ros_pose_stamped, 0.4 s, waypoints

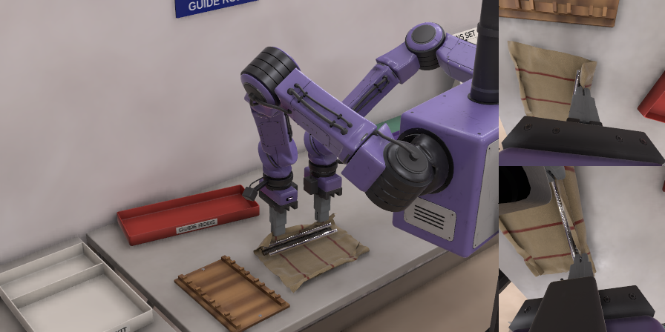R 444 -4 852, -1 0 -100, 97 -24 -1, 2. L 468 128 863, 1 0 -100, 97 -23 1, 2. Base. Camera -566 1211 1815, 64 -61 -46, -70 -71 -2
right_pose: {position: {x: 0.4440, y: -0.0041, z: 0.8519}, orientation: {x: -0.787, y: -0.617, z: 0.002, w: 0.004}}
right_gripper: {position: 0.0016}
left_pose: {position: {x: 0.4681, y: 0.1280, z: 0.8628}, orientation: {x: 0.785, y: 0.620, z: 0.001, w: 0.004}}
left_gripper: {position: 0.0016}
base: {forward: 0.0000, left: 0.0000, turn_left: 0.000}

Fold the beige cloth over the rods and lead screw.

right_pose: {position: {x: 0.4327, y: -0.0013, z: 0.8439}, orientation: {x: -0.787, y: -0.617, z: 0.004, w: 0.006}}
right_gripper: {position: 0.0000}
left_pose: {position: {x: 0.4497, y: 0.1321, z: 0.8448}, orientation: {x: 0.785, y: 0.620, z: -0.001, w: 0.001}}
left_gripper: {position: 0.0000}
base: {forward: -0.0002, left: 0.0000, turn_left: 0.000}
